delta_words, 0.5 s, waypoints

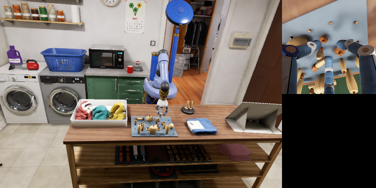R 222 779 1219, 0 100 0, 70 0 -71, 35, tips 0 -26 146, 22 13 146, -22 13 147. Base. Camera 860, 3 44 90, 100 -7 0

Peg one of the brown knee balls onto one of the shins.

R left 15 down 3 away 1 ccw 27t500501500i500500500m500500500 B500500500
